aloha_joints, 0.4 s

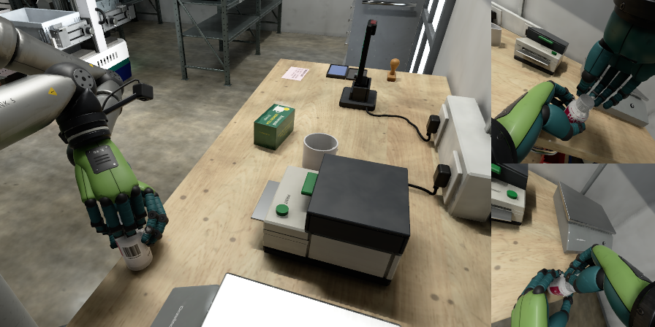R joints 89 -2 -96 91 59 -107 126, 496 90 106, 1 0 -100, 81 -58 1, 0, tips 24 46 121, 21 57 125, 4 59 126, -12 57 122, -28 55 110. L joints 18 51 -52 127 -16 -41 135, 486 89 60, 42 -80 -43, -90 -43 -8, 37, tips 17 -18 125, 21 -69 125, 5 -71 125, -12 -69 121, -28 -65 110. Camera 804 -209 502, -28 75 -59, 94 34 -1
[0.309, 0.888, -0.914, 2.216, -0.280, -0.712, 2.362, 0.38, 0.017, -0.018, 0.125, 0.021, -0.069, 0.125, 0.005, -0.071, 0.125, -0.012, -0.069, 0.121, -0.028, -0.065, 0.110, 1.554, -0.041, -1.670, 1.584, 1.030, -1.874, 2.198, 0.00, 0.024, 0.046, 0.121, 0.021, 0.057, 0.125, 0.004, 0.059, 0.126, -0.012, 0.057, 0.122, -0.028, 0.055, 0.110]

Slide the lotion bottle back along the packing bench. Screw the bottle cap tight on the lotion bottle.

[0.316, 0.887, -0.916, 2.206, -0.263, -0.713, 2.362, 0.22, 0.024, -0.066, 0.105, 0.020, -0.046, 0.117, 0.005, -0.060, 0.122, -0.012, -0.066, 0.120, -0.028, -0.066, 0.110, 1.586, -0.030, -1.650, 1.606, 1.057, -1.876, 2.156, 0.20, 0.014, 0.030, 0.125, 0.021, 0.063, 0.126, 0.004, 0.062, 0.126, -0.012, 0.064, 0.122, -0.028, 0.063, 0.110]
